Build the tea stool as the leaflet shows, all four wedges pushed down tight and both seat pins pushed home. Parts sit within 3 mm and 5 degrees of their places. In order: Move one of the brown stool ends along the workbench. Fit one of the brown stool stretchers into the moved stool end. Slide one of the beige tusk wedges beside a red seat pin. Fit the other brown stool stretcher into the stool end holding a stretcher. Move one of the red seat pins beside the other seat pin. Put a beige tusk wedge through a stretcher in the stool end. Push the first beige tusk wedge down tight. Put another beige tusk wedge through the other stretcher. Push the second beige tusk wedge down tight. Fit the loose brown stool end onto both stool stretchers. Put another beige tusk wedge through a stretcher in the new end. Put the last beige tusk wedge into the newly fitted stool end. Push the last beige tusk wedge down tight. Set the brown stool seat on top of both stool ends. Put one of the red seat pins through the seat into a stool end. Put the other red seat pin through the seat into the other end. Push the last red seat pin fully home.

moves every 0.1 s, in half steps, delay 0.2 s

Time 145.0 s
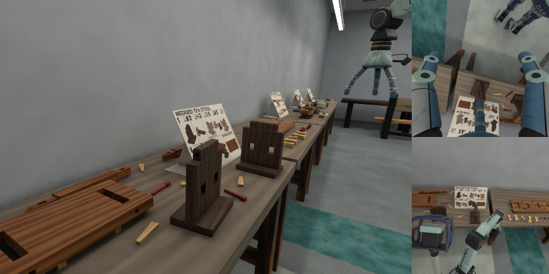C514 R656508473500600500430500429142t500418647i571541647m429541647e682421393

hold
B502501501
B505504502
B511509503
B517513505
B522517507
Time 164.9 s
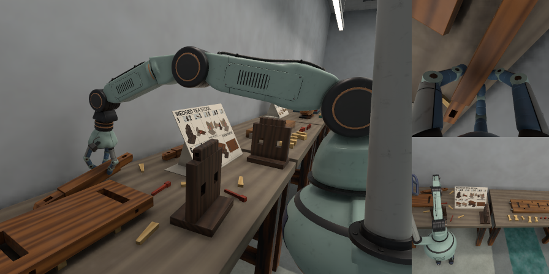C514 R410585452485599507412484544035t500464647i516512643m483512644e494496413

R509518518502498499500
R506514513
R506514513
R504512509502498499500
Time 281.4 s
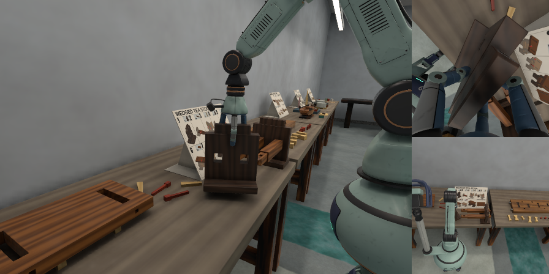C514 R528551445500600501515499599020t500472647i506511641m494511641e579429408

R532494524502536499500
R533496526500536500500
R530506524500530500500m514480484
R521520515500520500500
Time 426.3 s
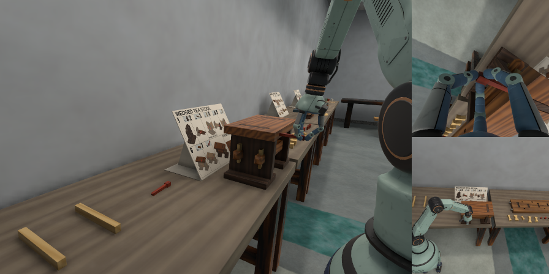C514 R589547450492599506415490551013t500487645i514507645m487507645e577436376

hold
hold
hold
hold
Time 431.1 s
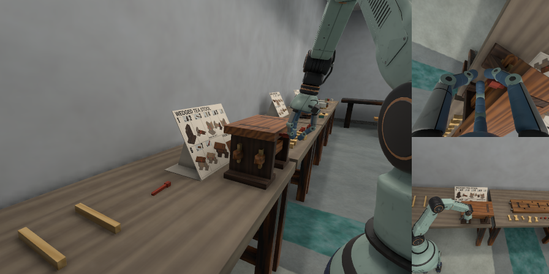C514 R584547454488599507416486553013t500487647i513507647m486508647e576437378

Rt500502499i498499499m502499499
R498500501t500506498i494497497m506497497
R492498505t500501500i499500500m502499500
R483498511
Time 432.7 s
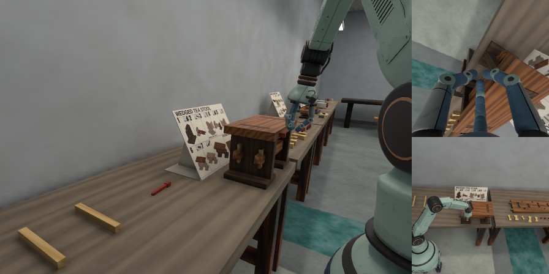C514 R581537454488599507416486553020t500481647i516509646m485509646e575434374

R498488501i510506500
hold
hold
hold
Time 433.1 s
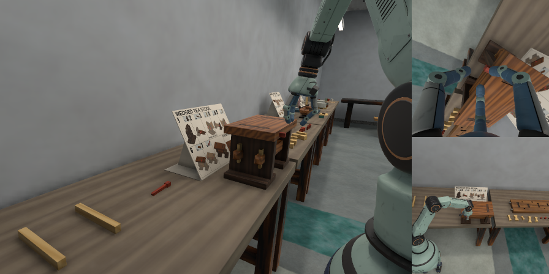C514 R581533455488599507416486553042t500470647i525514647m475514646e575433372

R487478501500502500500
R468458506497504499500
R436456508494508499500
R407464510494512499500
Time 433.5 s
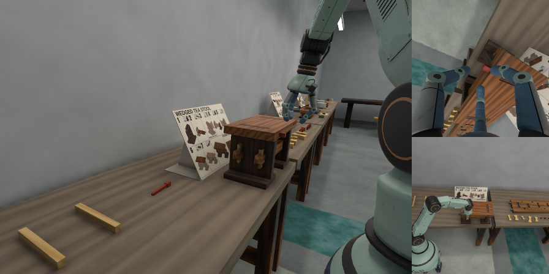C514 R578528455488599507417487554044t500470647i526515647m474515647e573433371

R391468509494514499500
R391474504493514497500
R390478500493514497500
R389486498493516497500
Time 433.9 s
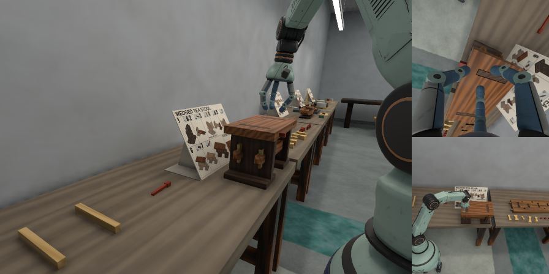C514 R555521457491600503423491563044t500470647i526515647m474515647e565433371

R391504501496516498500
R397524510496514498500
R398544516496512498500
R406560520499512498500
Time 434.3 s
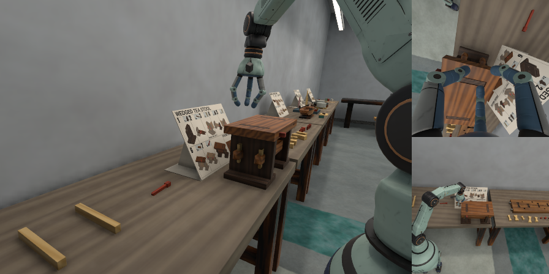C514 R532522457494600500431496572044t500470647i526515647m474515647e556438375

R414570518501510497500
R418576513502508499500
R421580506500508500500
R423582502500508500500
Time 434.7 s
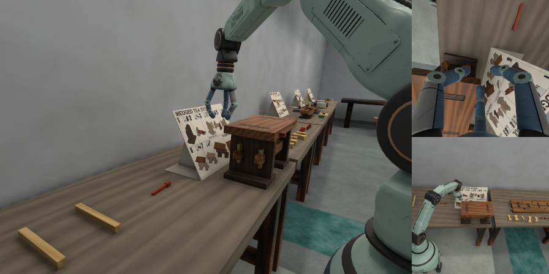C514 R512536461497600500437498577044t500470647i526515647m474515647e545450384

R427584497502506499500
R431584492502506499500
R430580488500508500500
R430580484500508500500
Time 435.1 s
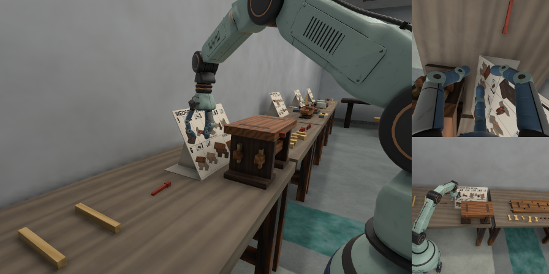C514 R495555460498600499441500581044t500470647i526515647m474515647e535463389

R430580481502506499500
R431580478503506501500
R434578476503506501500
R443572475500506500500
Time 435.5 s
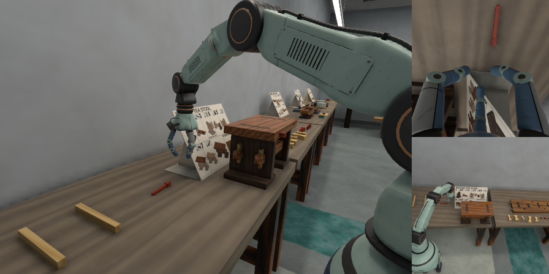C514 R480573456499600500446500584044t500470647i526515647m474515647e525476391

R460552483
R476530489501502502500
R491510494
R498502497
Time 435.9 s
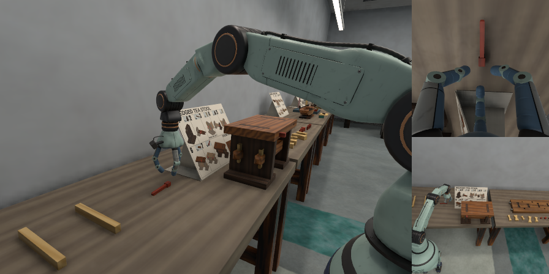C514 R470585452500600500448500586044t500470647i526515647m474515647e519486390

hold
hold
R498518501
R498538501
R498542504
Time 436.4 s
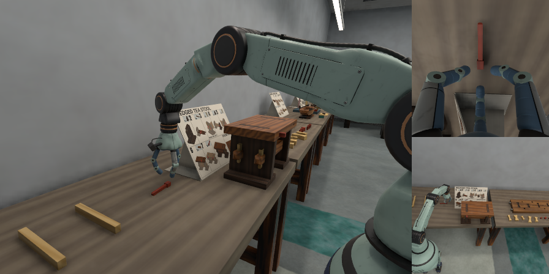C514 R470585452499600500448499586044t500470647i526515647m474515647e519487390

R498536504
R499530503
R500524500
R500514500
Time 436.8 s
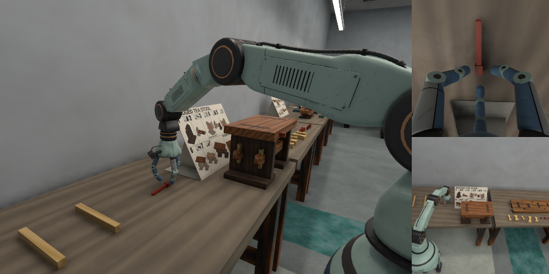C514 R470594453499600500448500586044t500470647i526515647m474515647e518493392

R500504500
hold
hold
Rt500506500i495497500m505497500
Rt500513500i490494500m510494500
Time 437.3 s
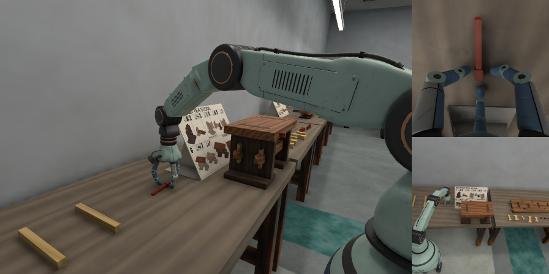C514 R470596453499600500448499586044t500470647i526515647m474515646e518494392

Ri490494500m510494500
Rt500513500i489494500m511494500
R500498500t500506500i495497500m505498500
R500488500t500505500i495497500m505498500
